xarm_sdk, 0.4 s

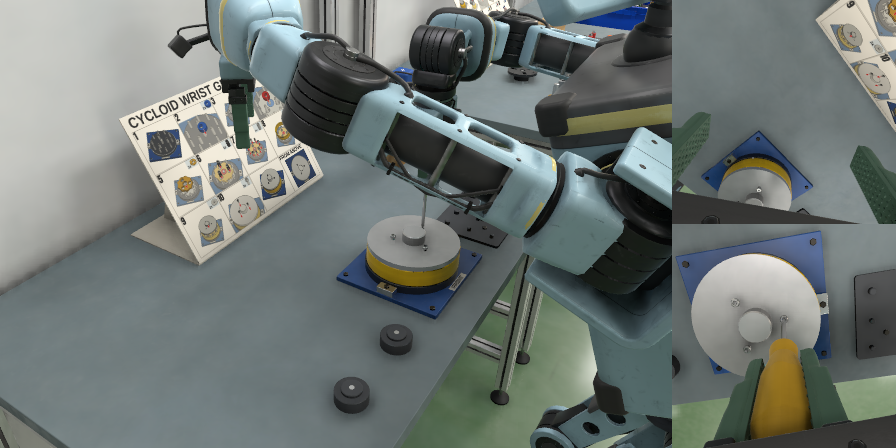R 388 -17 197, -1 0 -100, 7 -100 0, 27. L 618 188 302, 0 0 -100, 60 -80 0, 110. Base. Camera 12 855 688, 46 -70 -54, -84 -54 0
right.set_servo_cartesian([388.3, -16.9, 197.3, 179.9, 0.6, 3.9])
right.set_gripper_position(207)
left.set_servo_cartesian([618.3, 188.1, 301.9, 179.8, 0.1, 36.8])
left.set_gripper_position(846)
base.move(0.0, 0.0, 0.0)

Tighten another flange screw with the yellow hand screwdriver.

right.set_servo_cartesian([388.4, -16.9, 192.3, 179.9, 0.6, 3.9])
right.set_gripper_position(2)
left.set_servo_cartesian([618.3, 188.1, 301.5, 179.8, 0.1, 36.8])
base.move(-0.2, -0.1, 0.0)
